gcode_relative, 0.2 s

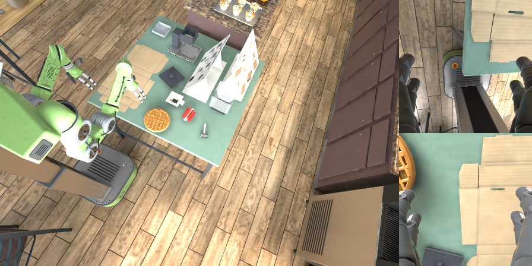R 496 -136 887, -1 -1 -100, -1 100 -1, 126, tips 18 -74 147, 18 74 147, -18 74 147, -18 -74 147. L 427 190 864, 1 -21 -98, 4 -98 21, 126, tips 18 74 147, 18 -74 147, -18 -74 147, -18 74 147. Base. Camera -22 -723 2064, 38 7 -92, 43 -89 11

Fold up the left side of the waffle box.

T1 G91 G1 X22.0 Y20.6 Z-7.6
T2 G91 G1 X-3.4 Y17.0 Z-13.8 A-2.7 B-0.5 C0.4 S126.1
